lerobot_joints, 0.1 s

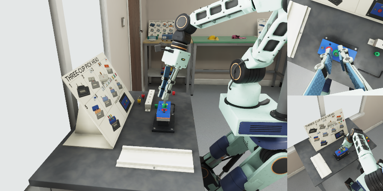R joints -105 40 -117 134 58 63 108, 382 108 988, 29 19 -94, 53 -85 -1, 18. Torso joints 280. Camera 389 923 1314, 9 -92 -38, -100 -8 -2
{"j1.pos": -105.1, "j2.pos": 39.7, "j3.pos": -116.7, "j4.pos": 134.3, "j5.pos": 57.6, "j6.pos": 63.4, "j7.pos": 107.9, "grip.pos": 13, "t1.pos": 280.0}

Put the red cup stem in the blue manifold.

{"j1.pos": -100.9, "j2.pos": 38.8, "j3.pos": -117.3, "j4.pos": 131.7, "j5.pos": 55.3, "j6.pos": 64.9, "j7.pos": 109.6, "grip.pos": 13, "t1.pos": 279.9}
